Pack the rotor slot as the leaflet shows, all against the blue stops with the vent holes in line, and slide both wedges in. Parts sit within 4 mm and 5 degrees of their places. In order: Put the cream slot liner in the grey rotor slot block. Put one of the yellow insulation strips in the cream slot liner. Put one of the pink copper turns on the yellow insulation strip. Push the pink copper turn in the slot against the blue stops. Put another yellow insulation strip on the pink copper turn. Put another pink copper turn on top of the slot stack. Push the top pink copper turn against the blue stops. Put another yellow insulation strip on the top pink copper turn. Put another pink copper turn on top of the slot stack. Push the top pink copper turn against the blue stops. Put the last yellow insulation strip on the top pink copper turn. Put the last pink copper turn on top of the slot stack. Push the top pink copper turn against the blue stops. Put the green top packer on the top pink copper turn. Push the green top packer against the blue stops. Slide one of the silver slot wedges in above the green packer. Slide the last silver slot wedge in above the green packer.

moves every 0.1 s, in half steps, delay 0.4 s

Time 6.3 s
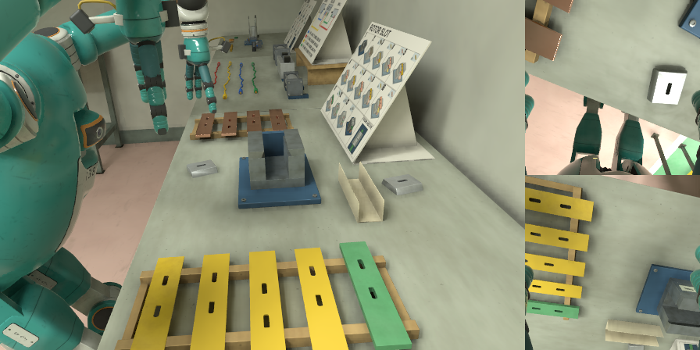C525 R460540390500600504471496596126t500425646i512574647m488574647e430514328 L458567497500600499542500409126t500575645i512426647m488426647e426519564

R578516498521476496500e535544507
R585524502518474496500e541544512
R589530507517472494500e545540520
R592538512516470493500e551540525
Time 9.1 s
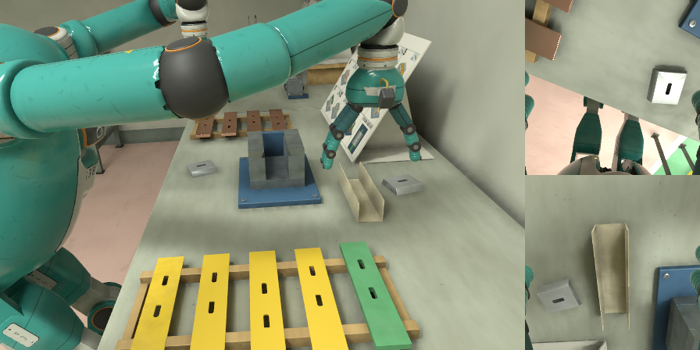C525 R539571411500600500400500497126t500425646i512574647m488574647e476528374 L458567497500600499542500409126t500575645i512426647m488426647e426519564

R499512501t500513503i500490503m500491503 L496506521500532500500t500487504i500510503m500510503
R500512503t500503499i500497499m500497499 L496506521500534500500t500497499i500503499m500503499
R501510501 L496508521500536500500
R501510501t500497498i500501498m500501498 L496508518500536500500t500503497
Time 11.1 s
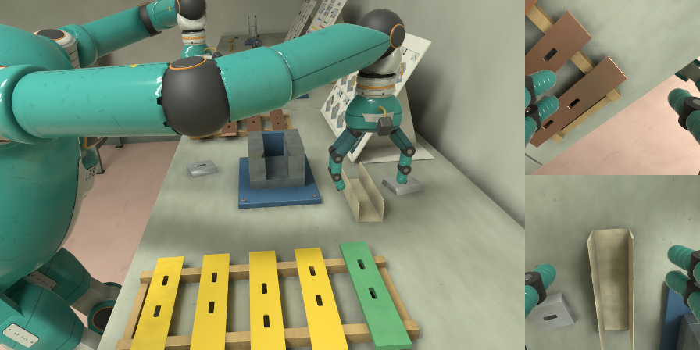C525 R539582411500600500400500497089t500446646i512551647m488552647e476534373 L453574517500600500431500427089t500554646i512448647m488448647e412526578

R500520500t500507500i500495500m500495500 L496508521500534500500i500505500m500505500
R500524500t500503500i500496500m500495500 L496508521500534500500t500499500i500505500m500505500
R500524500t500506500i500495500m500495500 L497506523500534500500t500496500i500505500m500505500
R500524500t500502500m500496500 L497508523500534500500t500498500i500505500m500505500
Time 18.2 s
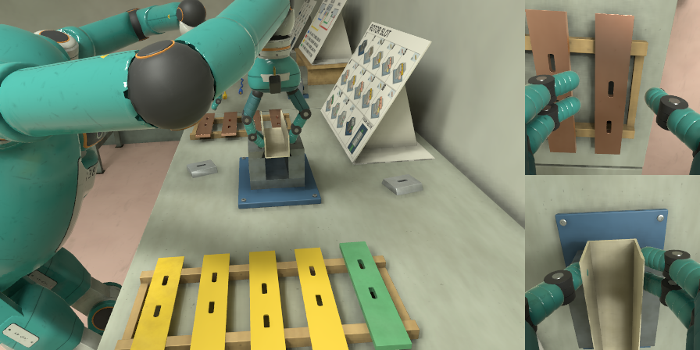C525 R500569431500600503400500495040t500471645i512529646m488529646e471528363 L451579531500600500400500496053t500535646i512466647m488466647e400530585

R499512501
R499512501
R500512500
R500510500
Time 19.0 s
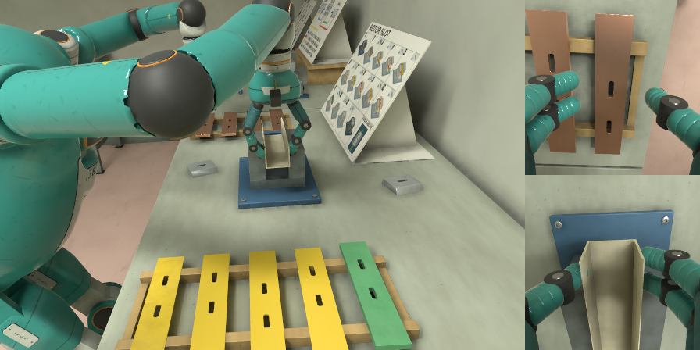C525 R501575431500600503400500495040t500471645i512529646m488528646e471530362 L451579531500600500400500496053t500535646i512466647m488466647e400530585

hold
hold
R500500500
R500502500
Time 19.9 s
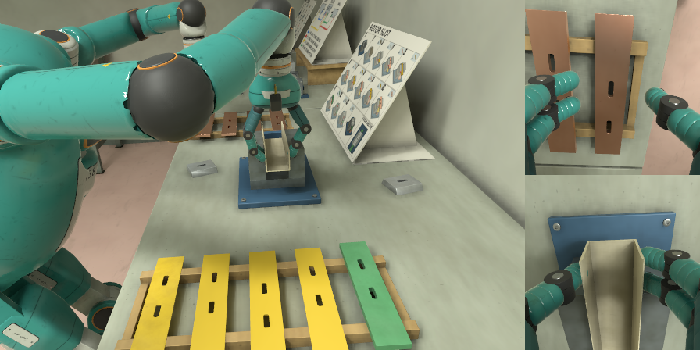C525 R501576431500600503400500495040t500471645i512529646m488528646e471531362 L451579531500600500400500496053t500535646i512466647m488466647e400530585

R499514499
R500514500
R499514501499500499500
R499516501
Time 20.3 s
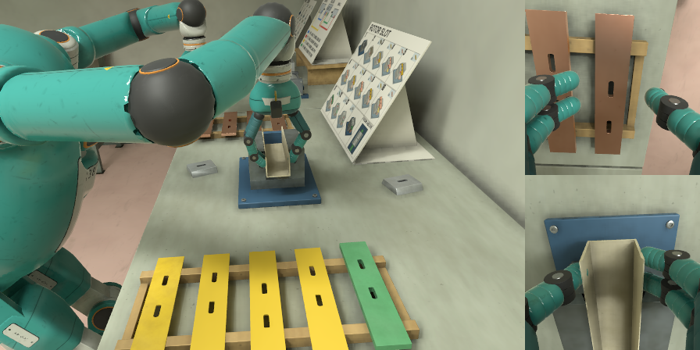C525 R501579431500600503400500495040t500471645i512529646m488528646e471532362 L451579531500600500400500496053t500535646i512466647m488466647e400530585

R500514500499500501500
R500512500
R500510500
R500508500
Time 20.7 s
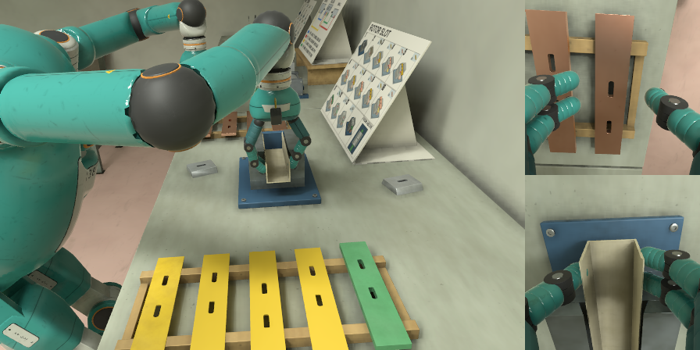C525 R500582431501600503400501495040t500471645i512529646m488528646e471533361 L451579531500600500400500496053t500535646i512466647m488466647e400530585

R500506500
hold
hold
hold
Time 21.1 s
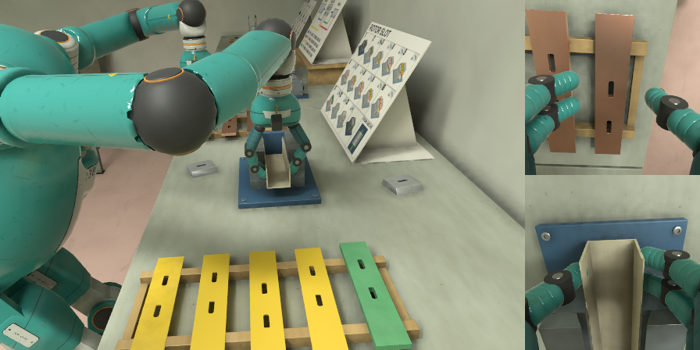C525 R501585431500600502400500495040t500471645i512529646m488528646e471535362 L451579531500600500400500496053t500535646i512466647m488466647e400530585

Rt500507498i500495499m500495499
Rt500500499i500499500m500499500
Rt500498500i500502500m500502500
Rt500498500i500503500m500503500
Rt500497500i500504500m500504500
Rt500497500i500504500m500504500
Rt500496500
Rm500502500
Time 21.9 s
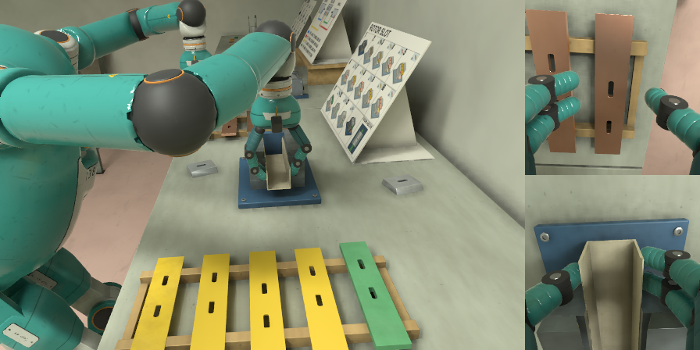C525 R500585431500600502400500495044t500469645i512530646m488530646e471535362 L451579531500600500400500496053t500535646i512466647m488466647e400530585

hold
Rm500501500
hold
hold
R499500496i500501501
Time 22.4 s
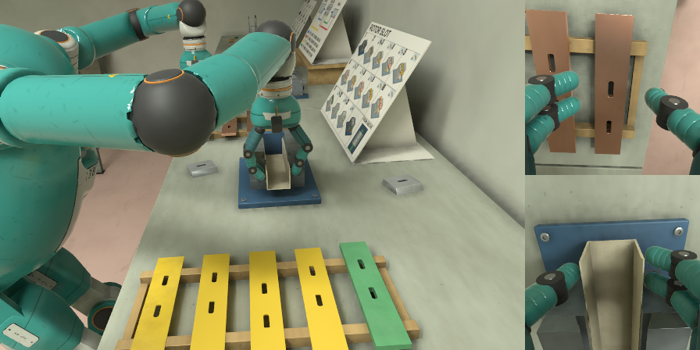C525 R501585431500600502400500495053t500464645i512534646m488534646e471535362 L451579531500600500400500496053t500535646i512466647m488466647e400530585

R500500492
R500502483499500499500
R500502477
R500502472497502500500
R503504469t500504501i500495500m500496501
R501504467t500511501i500488500m500489501
R501502470t500512500i500487499m500488500
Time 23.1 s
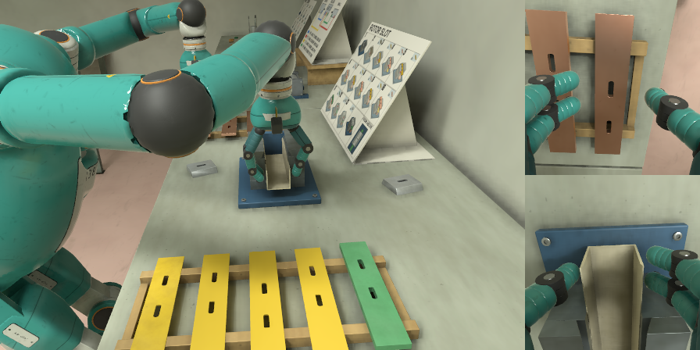C525 R500585429500600502400500495053t500464645i512535647m488534646e470535360 L451579531500600500400500496053t500535646i512466647m488466647e400530585

R500502483t500512500i500487500m500488500
Rt500504499i500496499m500496499
R500500500t500503500i500497500m500497500
Rt500503499i500497499m500497499
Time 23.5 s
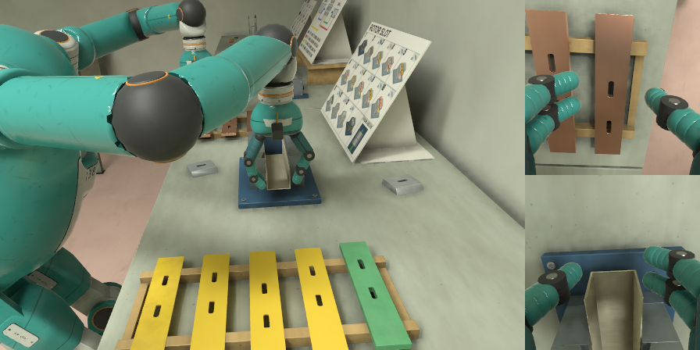C525 R501586423500600501400500496046t500468646i512531647m488531647e468534355 L451579531500600500400500496053t500535646i512466647m488466647e400530585

Rt500508498i500493499m500493499
Rt500501500i500499500m500499500
Rt500505499i500496499m500496499
Rt500498502i500502501m500501501
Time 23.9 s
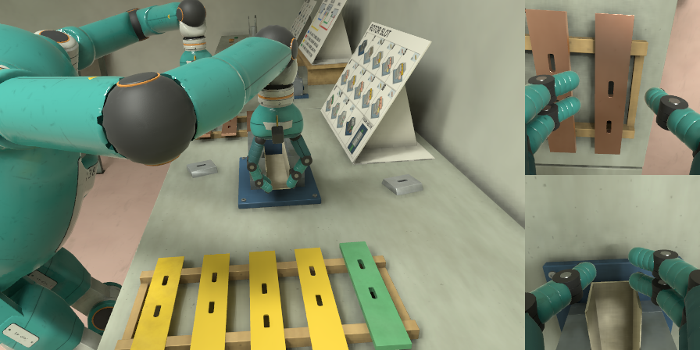C525 R501586421500600501400500496026t500478645i512521646m488521646e467534354 L451579531500600500400500496053t500535646i512466647m488466647e400530585

Rt500498501
hold
Rm500501500
hold
R500500503
R500500506
R500500508
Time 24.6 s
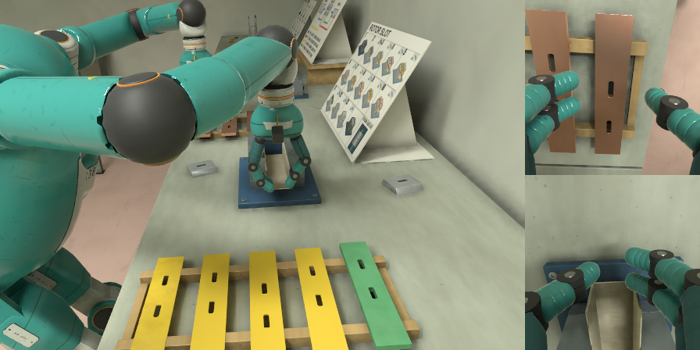C525 R501586421500600501400500496021t500480645i512518647m488518647e467534354 L451579531500600500400500496053t500535646i512466647m488466647e400530585

R500500511
R500500511
R499500510
R499500510
R500500511
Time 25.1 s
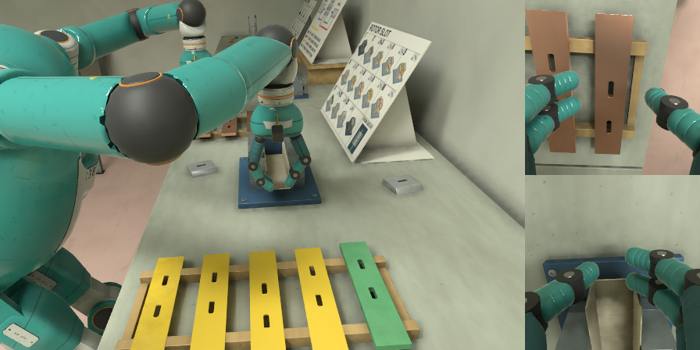C525 R501586422500600501400500496021t500480645i512518647m488519647e468534355 L451579531500600500400500496053t500535646i512466647m488466647e400530585

R500500511
R500500511
R501500510
R500500508
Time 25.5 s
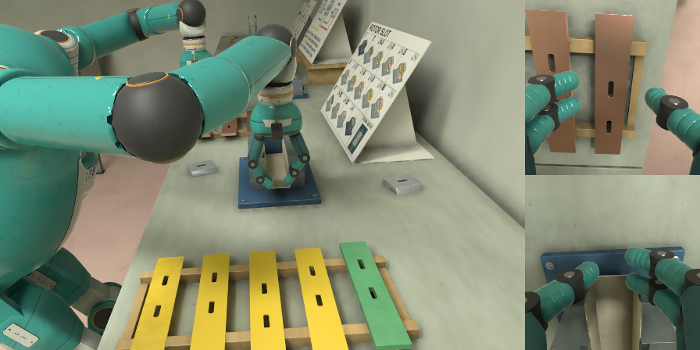C525 R501586424500600501400500496021t500480645i512518647m488518646e469534357 L451579531500600500400500496053t500535646i512466647m488466647e400530585

hold
R500500503
hold
hold
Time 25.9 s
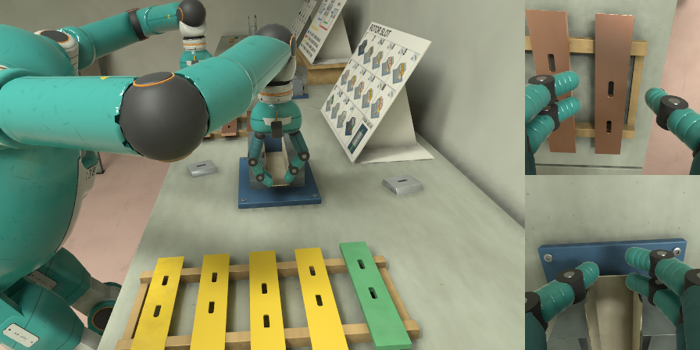C525 R501586426500600501400500496021t500480645i512518647m488519646e469535358 L451579531500600500400500496053t500535646i512466647m488466647e400530585

hold
R499500496
R500498489
R501496479
R503494469t500496500i500504500m500504500
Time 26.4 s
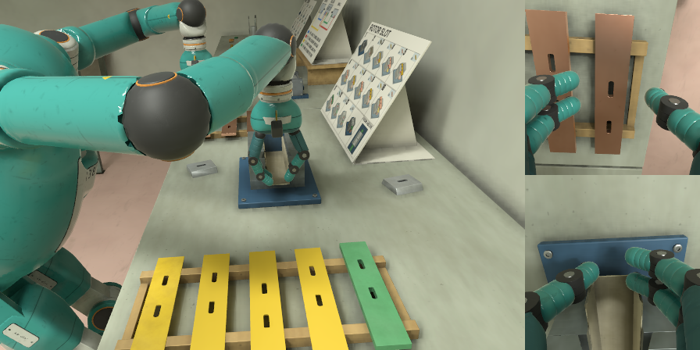C525 R501586427500600501400500496021t500480645i512518647m488519647e470535359 L451579531500600500400500496053t500535646i512466647m488466647e400530585

R504496453t500488500i500513500m500513500
R508498438t500487500i500514500m500513500
R509500428m500510500e464482454 L500500500
R508500424e462478454 Le499492499
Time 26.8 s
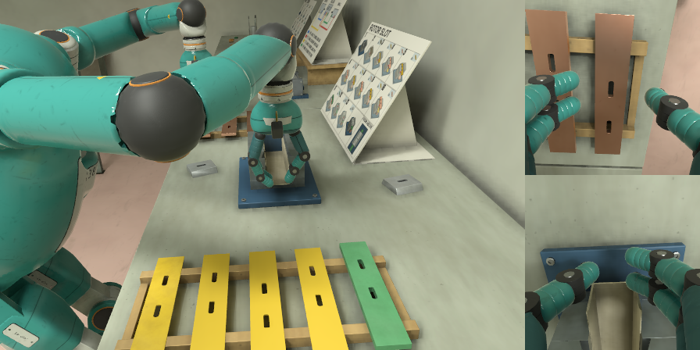C525 R501585424500600501400500496021t500480645i512518647m488519647e469534357 L451579531500600500400500496053t500535646i512466647m488466647e400530585

R509500419497500500500
R511500418
R511502418
R512500416
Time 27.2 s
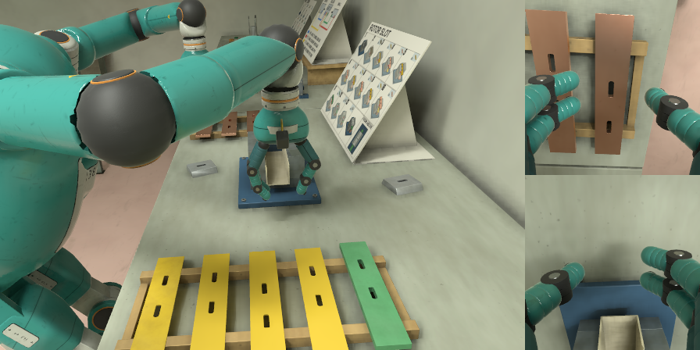C525 R503585408500600501400500496048t500467646i512532647m488532647e460531346 L451579531500600500400500496053t500535646i512466647m488466647e400530585

R512500416
R511500418
R511500418
R512500419
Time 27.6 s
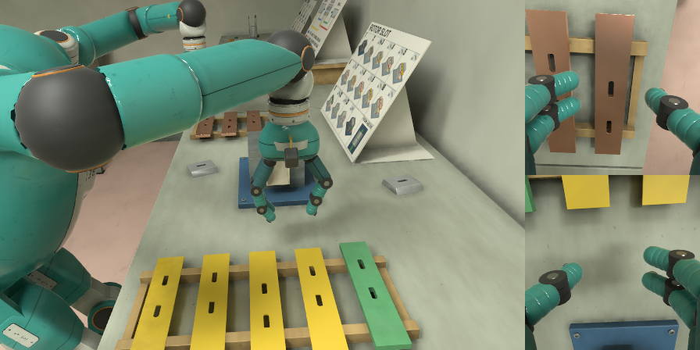C525 R505585392500600500400500496049t500467646i512533647m488532647e454528339 L451579531500600500400500496053t500535646i512466647m488466647e400529585

R511502421
R512506422
R511504429
R508502438
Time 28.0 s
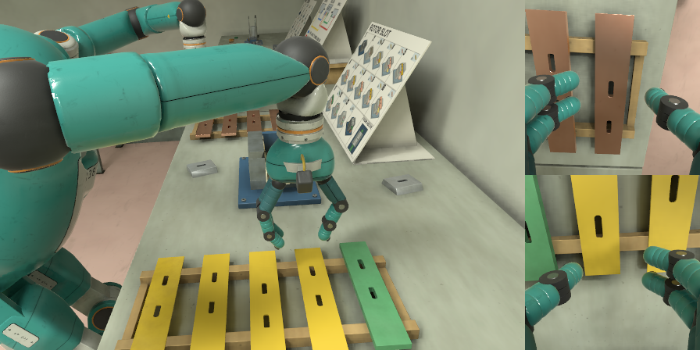C525 R508585374500600500400500496049t500467646i512533647m488532647e446525333 L451579531500600500400500496053t500535646i512466647m488466647e400529585

R505500458
R504500476
R503498489
hold
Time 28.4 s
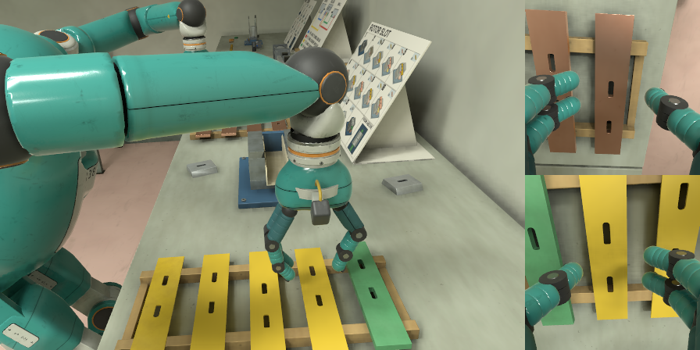C525 R510586358500600500400500496049t500467646i512533647m488532647e441523331 L451579531500600500400500496053t500535646i512466647m488466647e400529585

R500500500
hold
hold
R501504499
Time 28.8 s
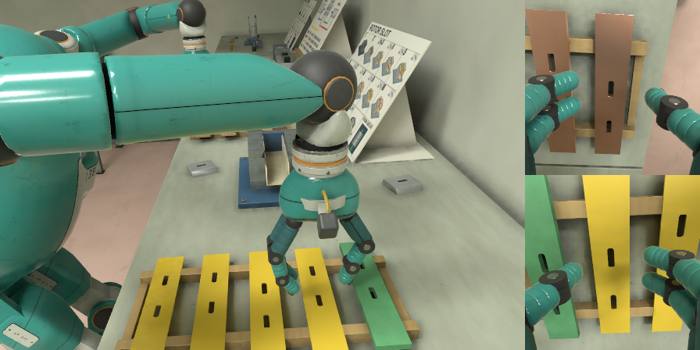C525 R511586353500600500400500496049t500467646i512533647m488532647e440523330 L451579531500600500400500496053t500535646i512466647m488466647e400529585

R501508496
R501516493
R501522490
R500524489
R503524489
R501522493
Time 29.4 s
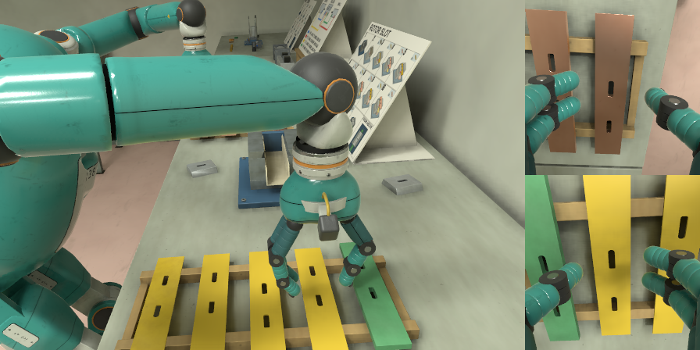C525 R511587353500600500400500496049t500467646i512533647m488532647e440523330 L451579531500600500400500496053t500535646i512466647m488466647e400529585

R500520497
R500516500
R500512500
R500508500
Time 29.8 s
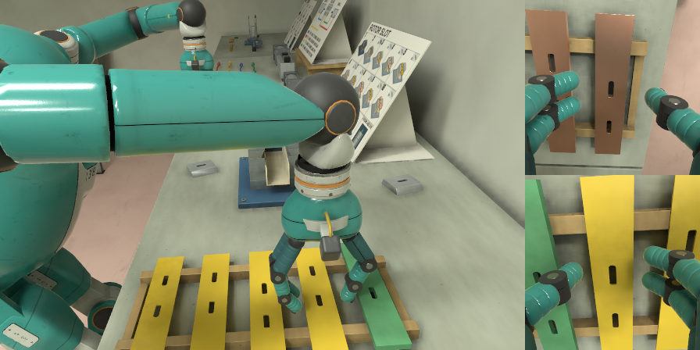C525 R511591351500600500400500496049t500467646i512533647m488532647e440524330 L451579531500600500400500496053t500535646i512466647m488466647e400529585

R500504500
R500502500
hold
hold
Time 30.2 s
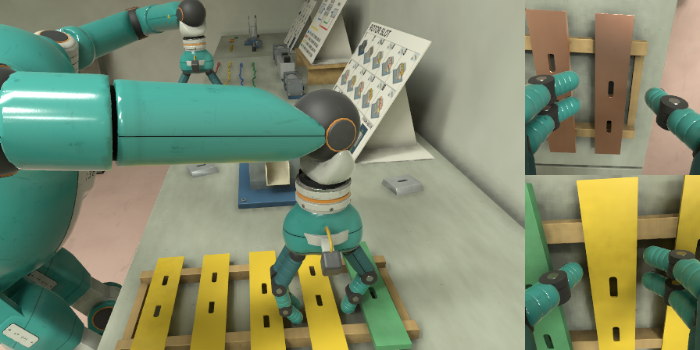C525 R511595350500600500400500496049t500467646i512533647m488532647e440525330 L451579531500600500400500496053t500535646i512466647m488466647e400529585

Rt500504500i500495500m500496500
Rt500505500m500495500
Rt500505500i500495500m500495500
Rt500505500i500494500m500495500
Rt500501500i500499500m500499500
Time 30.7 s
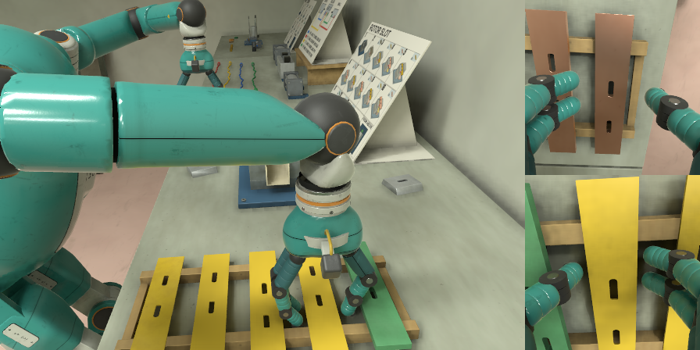C525 R511596350500600500400500496048t500467646i512532647m488532647e440525330 L451579531500600500400500496053t500535646i512466647m488466647e400529585

Rt500507498i500495499m500495499
Rt500512496i500491497m500491497
Rt500516495i500488497m500488497
hold
Ri500488497m500488497
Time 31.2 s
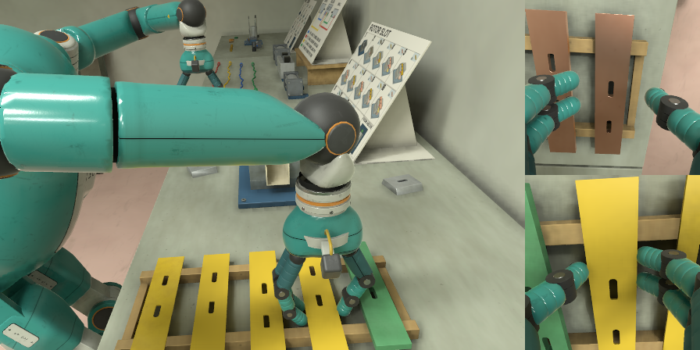C525 R511596350500600500400500496038t500472646i512527647m488527647e440525330 L451579531500600500400500496053t500535646i512466647m488466647e400529585

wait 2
R500498500
R500494500
R500490500
R500486500
R501482501
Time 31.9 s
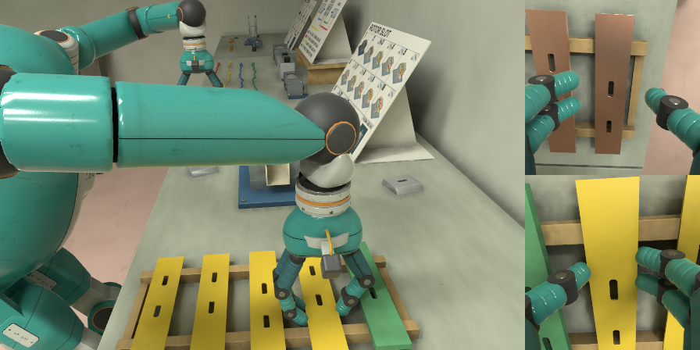C525 R511596350500600500400500496035t500474645i512526646m488526646e440525330 L451579531500600500400500496053t500535646i512466647m488466647e400529585

R501478501
R500478500
R499480501
R497478509
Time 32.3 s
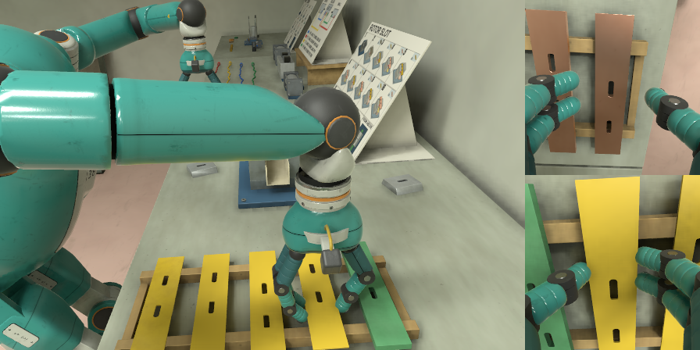C525 R511593350500600500400500496035t500474645i512526646m488526646e440524330 L451579531500600500400500496053t500535646i512466647m488466647e400529585

R496476518
R492474540
R488474555
R485476564
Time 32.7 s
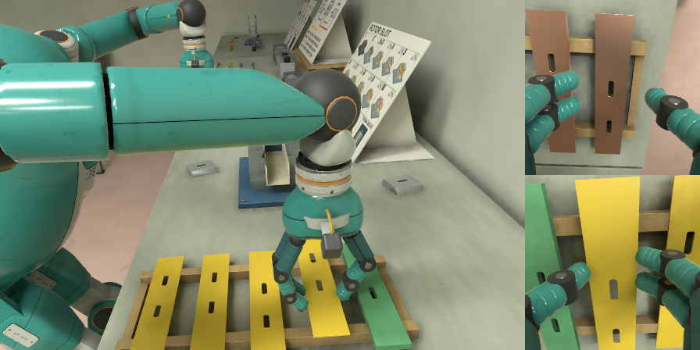C525 R511589350500600500400500496035t500474645i512526646m488526646e440524330 L451579531500600500400500496053t500535646i512466647m488466647e400529585

R483476565
R483476565501500501500e511494508
R485476564
R485476564
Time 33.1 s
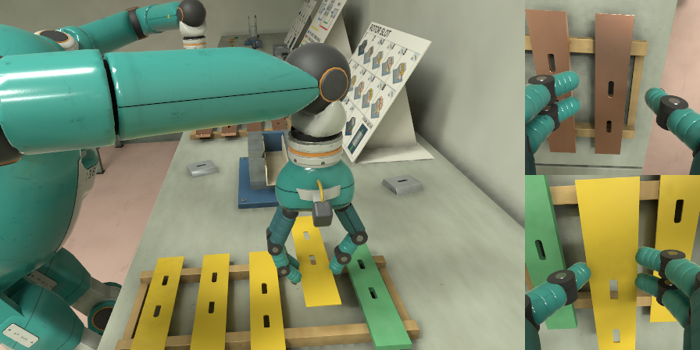C525 R510584358500600500400500496035t500474645i512526646m488526646e440523330 L451579531500600500400500496053t500535646i512466647m488466647e400529585

R483478562
R488478561
R489484562
R492488562
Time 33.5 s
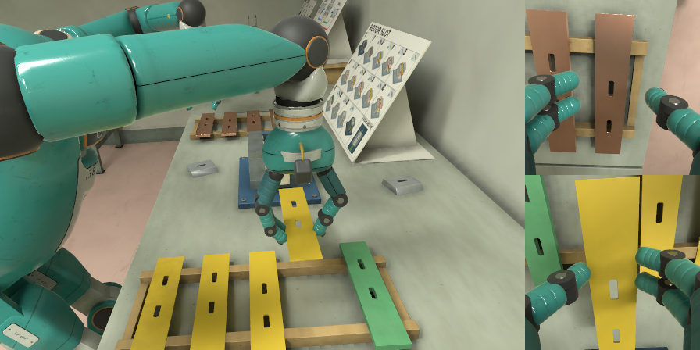C525 R506578372500600500400500496035t500474645i512526646m488526646e443522332 L451578531500600500400500496053t500535646i512466647m488466647e400529585

R493492561
R496496561
R498500559
R500502559
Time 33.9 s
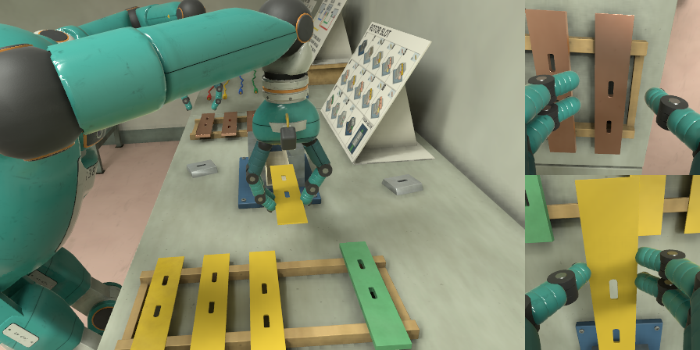C525 R503574386500600500400500496035t500474645i512526646m488526646e448524335 L451579531500600500400500496053t500535646i512466647m488466647e400529585

R499504561
R498504559
R498502559e530502535
R498502559
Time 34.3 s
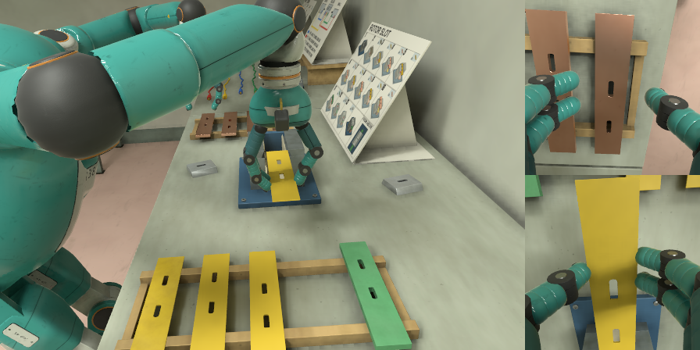C525 R502573399500600500400500496035t500474645i512526646m488526646e455526341 L451579531500600500400500496053t500535646i512466647m488466647e400529585

R498502559
R496502555
R497502548
R499502533
